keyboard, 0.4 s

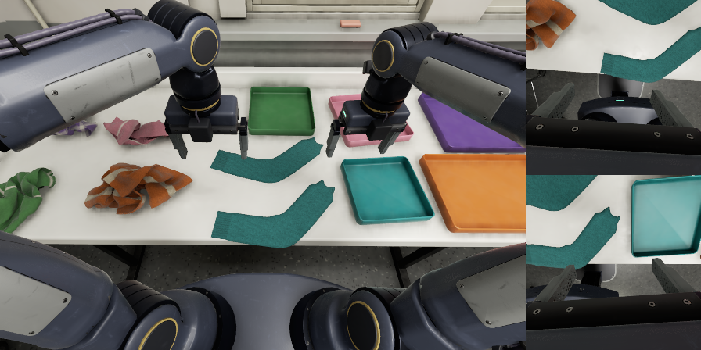R 208 425 354, 0 100 0, 100 0 8, 110. L -98 383 312, 0 100 0, 100 0 -2, 110. Base. Head 0 56. Camera 682, 0 83 56, 100 0 0

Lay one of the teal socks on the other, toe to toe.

R> a19 f51 w13 q13 x33 L> a2 f69 s18 e2 x33
